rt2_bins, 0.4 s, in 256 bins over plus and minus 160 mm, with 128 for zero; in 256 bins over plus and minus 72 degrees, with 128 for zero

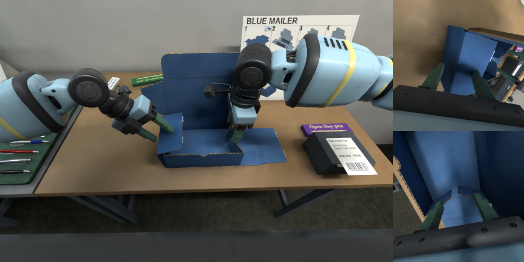R 488 -116 930, 3 1 -100, 100 2 3, 66. L 471 101 933, 1 -58 -81, 3 -81 58, 59. Base. Head -1 52. Camera 179 1 1319, 61 -1 -79, -1 -100 0

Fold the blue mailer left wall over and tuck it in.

0 128 128 128 128 128 128 85 134 112 112 157 125 129 134 128 128 128 128 128
